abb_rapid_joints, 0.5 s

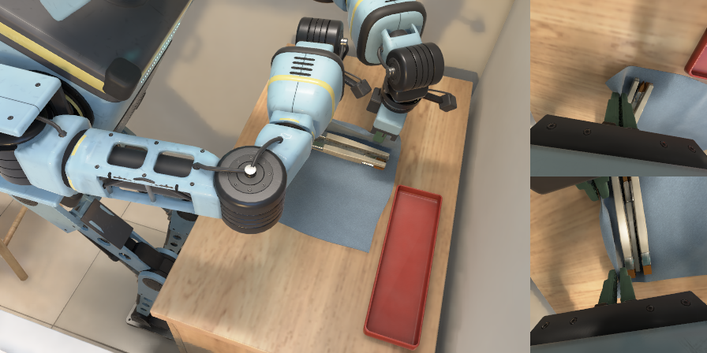R joints 117 2 -84 93 83 -88 97, 448 101 52, 7 15 -99, -12 -98 -16, 7. L joints 122 12 -92 70 -88 101 52, 569 86 47, -11 17 -98, -11 -98 -16, 3. Torso joints 362. Base. Camera 537 -609 771, -17 58 -79, 96 27 -1
T_ROB_R: MoveAbsJ [116.5,2.3,-83.7,93.0,82.5,-87.7,97.2], vmax, fine, tool0;
T_ROB_R: g_MoveTo 7.1;
T_ROB_L: MoveAbsJ [122.0,12.4,-91.7,70.2,-87.7,101.2,51.7], vmax, fine, tool0;
T_ROB_L: g_MoveTo 2.7;
Set_torso [362.5];
Set_base [0.0,0.0,0.0];

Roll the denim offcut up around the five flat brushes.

T_ROB_R: MoveAbsJ [113.4,12.6,-81.5,104.5,79.9,-81.5,98.3], vmax, fine, tool0;
T_ROB_R: g_MoveTo 6.3;
T_ROB_L: MoveAbsJ [125.5,2.8,-98.9,63.5,-86.1,103.5,54.1], vmax, fine, tool0;
T_ROB_L: g_MoveTo 0.0;
Set_torso [360.4];
Set_base [0.0,-0.1,0.0];
